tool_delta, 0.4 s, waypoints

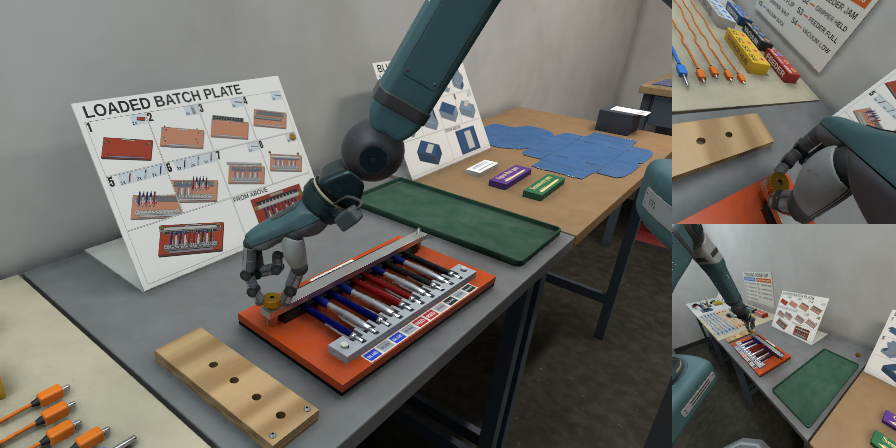R -67 393 603, -3 99 -13, -98 0 21, 7, tips 9 31 124, 17 62 125, 6 45 63. Base. Camera 460, 2 42 91, 100 -5 0

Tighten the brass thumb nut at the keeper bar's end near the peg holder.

R497500499495518524493t517536483i505467484m500500500 B500500500
